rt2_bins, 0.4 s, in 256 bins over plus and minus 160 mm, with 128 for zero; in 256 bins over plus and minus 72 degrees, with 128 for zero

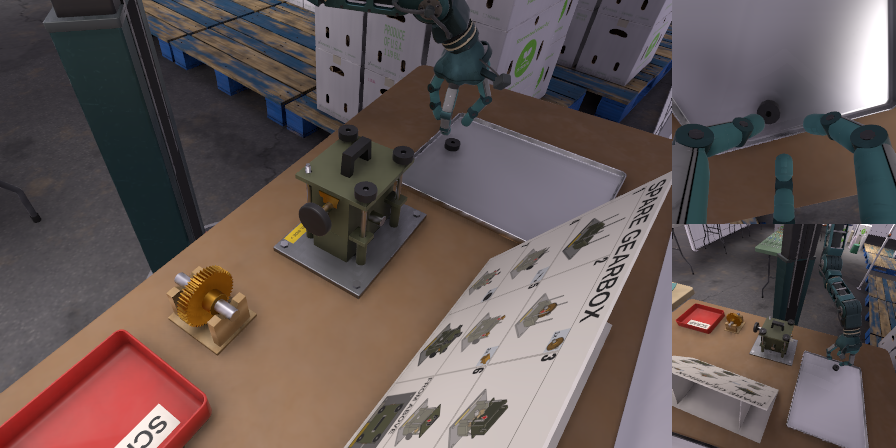R 496 -169 82, 1 0 -100, -99 12 -1, 43, tips 0 -30 152, 26 15 152, -26 15 152. Base. Camera 120 -893 571, 14 69 -70, 98 -19 1

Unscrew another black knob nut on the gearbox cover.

0 81 110 173 128 128 113 180 128 128 128 128 128 128 128 128 128 128 128 128
